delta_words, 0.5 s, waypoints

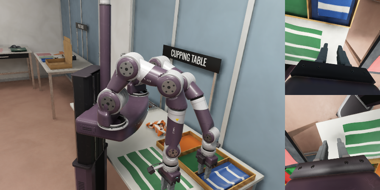R 151 735 747, 0 100 0, -51 0 86, 32. L 348 737 868, 0 100 0, 51 0 -86, 32. Base. Camera 885, 2 36 93, 100 -6 0

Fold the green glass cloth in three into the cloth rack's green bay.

R right 0 L right 0 B489510501
